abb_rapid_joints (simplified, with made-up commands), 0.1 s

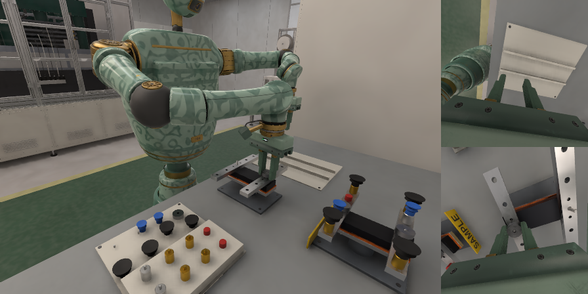R joints 80 14 -82 83 -142 112 130, 490 -28 98, 0 1 -100, -99 13 0, 27. L joints 106 65 -107 129 118 -98 4, 367 271 150, 0 0 -100, 100 1 0, 37. Torso joints 364. Base. Camera 754 -508 393, -63 67 -38, 72 69 2
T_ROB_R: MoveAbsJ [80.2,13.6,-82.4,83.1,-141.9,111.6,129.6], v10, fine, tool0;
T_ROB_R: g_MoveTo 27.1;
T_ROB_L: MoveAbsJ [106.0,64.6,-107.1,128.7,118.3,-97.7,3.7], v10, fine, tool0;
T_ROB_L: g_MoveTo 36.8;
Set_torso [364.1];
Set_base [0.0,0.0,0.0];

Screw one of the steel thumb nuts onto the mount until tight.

T_ROB_R: MoveAbsJ [80.3,13.6,-82.5,83.1,-141.8,111.6,129.1], v10, fine, tool0;
T_ROB_R: g_MoveTo 39.1;
Set_base [-0.1,0.0,0.0];
